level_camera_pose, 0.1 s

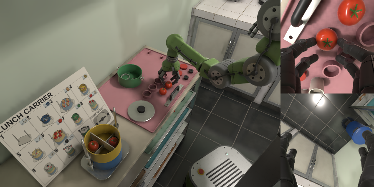R 728 658 1132, 0 100 0, -99 0 -12, 126, tips 18 -74 147, 18 74 147, -18 74 147, -18 -74 147. L 159 821 893, -4 100 0, -100 -4 -7, 36, tips 19 25 147, 18 -27 147, -18 -26 147, -18 25 146. Base. Camera 859, 0 72 69, 100 0 0
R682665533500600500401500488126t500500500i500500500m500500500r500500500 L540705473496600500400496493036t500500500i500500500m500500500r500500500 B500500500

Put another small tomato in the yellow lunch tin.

L540705473496600500400496493020t500494500i500503500m500507500r500493500
